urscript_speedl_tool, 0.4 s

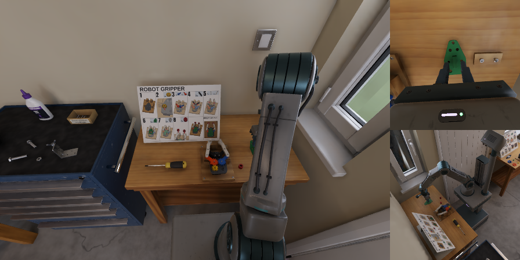R 326 640 504, 0 100 0, 99 0 10, 26. Base. Camera 682, 0 73 68, 100 0 0

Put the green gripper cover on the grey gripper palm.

speedl(in_tool([0.001, 0.000, 0.046, 0.00, 0.00, -0.01]), a=5)
rq_move(194)
set_base([0.000, 0.000, 0.000])
